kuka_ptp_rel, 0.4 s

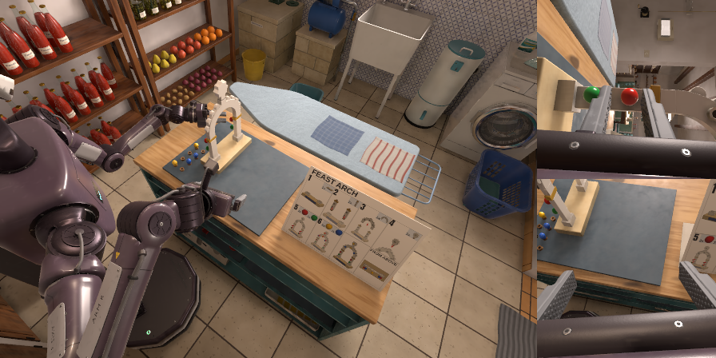R joints 60 105 -21 138 -61 25 -67, 412 -252 373, 58 41 -71, 57 -82 0, 110. L joints 19 10 19 78 -54 -7 -85, 689 234 145, 84 -53 -8, 3 -11 99, 31. Torso joints 780. Base. Camera 253 -610 968, 39 44 -81, 80 -60 6

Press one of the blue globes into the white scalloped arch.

R: PTP_REL {A1 -0.07, A2 -0.09, A3 0.10, A4 0.01, A5 -0.07, A6 -0.05, A7 0.03}
L: PTP_REL {A1 -2.63, A2 6.92, A3 -3.26, A4 8.24, A5 -5.13, A6 -7.94, A7 0.85}
